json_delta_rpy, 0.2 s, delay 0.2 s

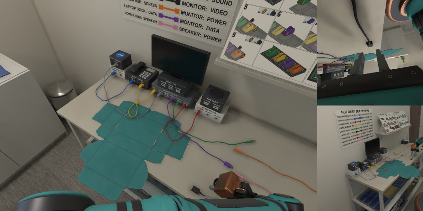R 517 -232 875, -12 77 -63, -99 -14 1, 31. Camera 226 -213 1555, 53 43 -73, 65 -76 3

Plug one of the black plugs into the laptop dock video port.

{"arm": {"position": {"x": -0.4, "y": 6.8, "z": -10.8}}}
